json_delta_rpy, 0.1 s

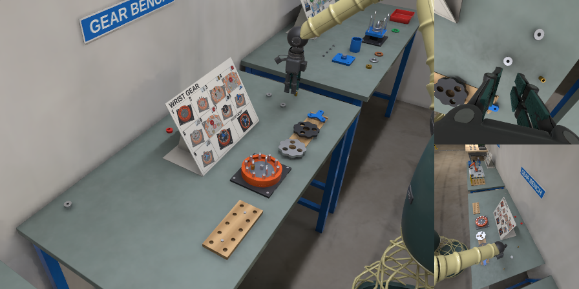R 601 -610 107, 0 1 -100, -23 -97 -1, 28. Base. Camera 569 972 1019, 18 -76 -62, -98 -22 -1

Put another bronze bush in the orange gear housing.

{"arm": {"position": {"x": -4.3, "y": -21.0, "z": -0.5}, "rotation": {"roll": 0.0, "pitch": -0.2, "yaw": -1.7}}}
